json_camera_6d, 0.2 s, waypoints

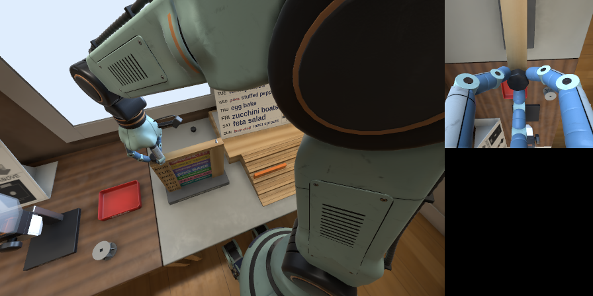R -198 23 494, -1 57 82, -21 80 -56, 26, tips 0 -21 147, 17 10 147, -19 11 148. Base. Camera 692, 0 -57 -82
{"arm": {"position": [-0.198, 0.023, 0.494], "rotation": [0.978, 0.177, -0.114, -0.210, 0.800, -0.563], "gripper": 0.026, "thumb": [0.000, -0.021, 0.147], "index": [0.017, 0.010, 0.147], "middle": [-0.019, 0.011, 0.148]}, "base": [0.000, 0.000, 0.000]}

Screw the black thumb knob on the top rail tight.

{"arm": {"position": [-0.198, 0.024, 0.494], "rotation": [0.977, 0.177, -0.115, -0.211, 0.799, -0.563], "gripper": 0.009, "thumb": [0.000, -0.010, 0.141], "index": [0.005, 0.003, 0.139], "middle": [-0.003, 0.001, 0.138]}, "base": [0.000, 0.000, 0.000]}
